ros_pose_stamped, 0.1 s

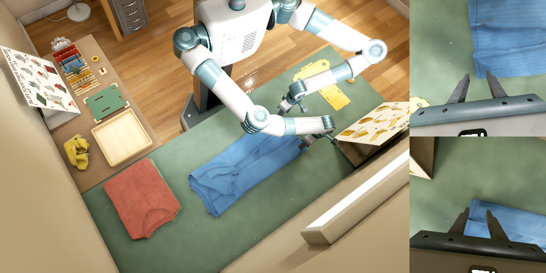R 601 193 77, -1 0 -100, 24 -97 0, 50. L 397 184 69, 0 0 -100, 22 -98 0, 50. Base. Camera 805 -501 1452, -32 16 -94, 43 90 1
right_pose: {position: {x: 0.6010, y: 0.1933, z: 0.0769}, orientation: {x: 0.992, y: 0.123, z: -0.003, w: 0.002}}
right_gripper: {position: 0.0502}
left_pose: {position: {x: 0.3971, y: 0.1837, z: 0.0691}, orientation: {x: 0.994, y: 0.111, z: 0.000, w: 0.001}}
left_gripper: {position: 0.0504}
base: {forward: 0.0000, left: 0.0000, turn_left: 0.000}

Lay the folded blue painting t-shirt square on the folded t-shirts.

right_pose: {position: {x: 0.6002, y: 0.2070, z: 0.0657}, orientation: {x: 0.996, y: 0.086, z: 0.001, w: 0.001}}
left_pose: {position: {x: 0.3954, y: 0.1837, z: 0.0617}, orientation: {x: 0.997, y: 0.082, z: -0.001, w: 0.001}}
base: {forward: 0.0001, left: 0.0002, turn_left: 0.000}
